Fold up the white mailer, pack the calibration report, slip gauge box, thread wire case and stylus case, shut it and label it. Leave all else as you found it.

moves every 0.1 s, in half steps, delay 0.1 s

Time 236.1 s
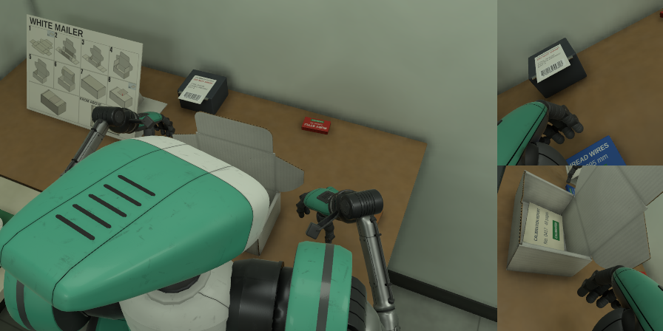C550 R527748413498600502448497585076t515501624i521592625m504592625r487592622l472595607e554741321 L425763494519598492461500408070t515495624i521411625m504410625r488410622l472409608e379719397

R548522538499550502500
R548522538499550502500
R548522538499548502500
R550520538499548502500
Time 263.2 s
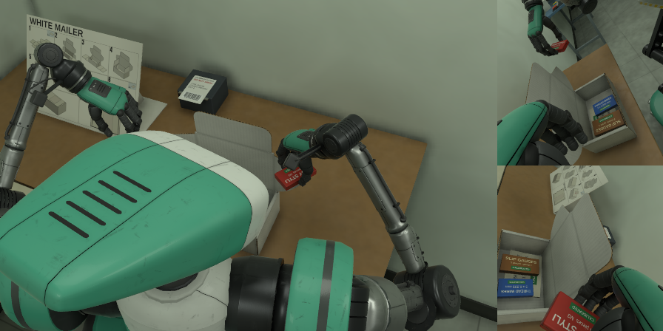C550 R513712420494600499441498581040t515521624i521575625m505576625r488575622l473573609e570720353 L416703448500600500402500521034t515477625i521429625m504429625r488428622l473426609e364700395

R445584481500466500500
R443588487500468500500
R439580496500470500500
R436568506500472500500
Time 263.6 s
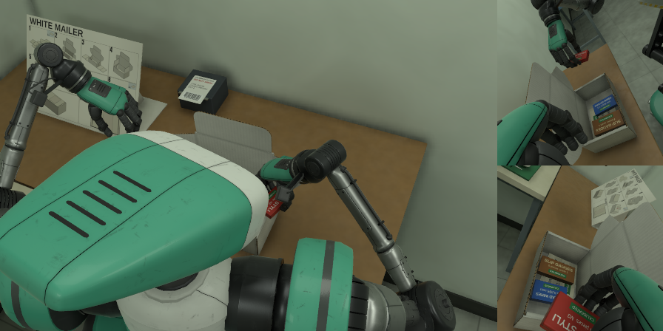C550 R501729416495600497423498563040t515521624i521575625m505576625r488575622l473573609e567726347 L416703448500600500402500521034t515477625i521429625m504429625r488428622l473426609e364700395

R428550520500476500500
R423534531500482500500
R416516544502486501500
R411506553502490501500 L500500500
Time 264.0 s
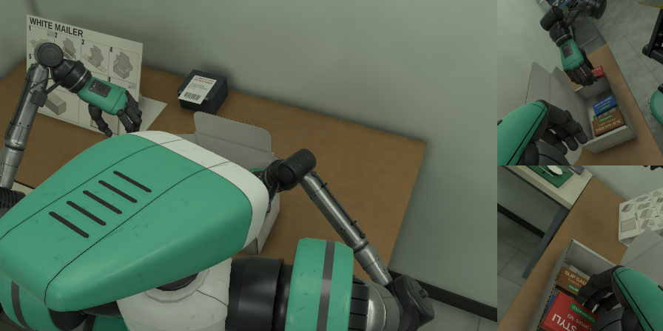C550 R486741419496600496413499549040t515521624i521575625m505576625r488575622l473573609e559729354 L416703448500600500402500521034t515477625i521429625m504429625r488428622l473426609e364700395

R408500556502490501500
R412500557502492501500t502524494i499486498
R432518552502494501500
R456544542501496502500e472488528
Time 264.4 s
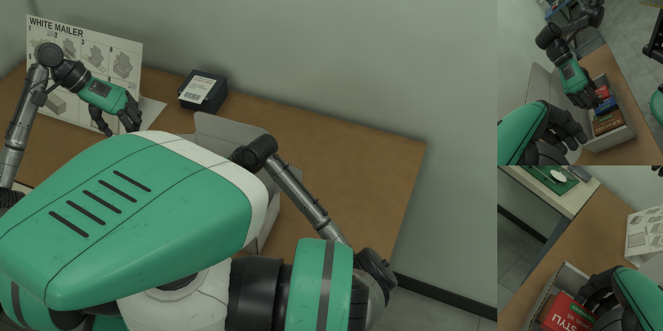C550 R467742431497600496409499541040t516521624i521575625m505576625r488575622l473573609e544728369 L416703448500600500402500521034t515477625i521429625m504429625r488428622l473426609e364700395

R482570530e494498507
R499584518
R506574508
R504554501t500518496i499489498m500495499r500497499
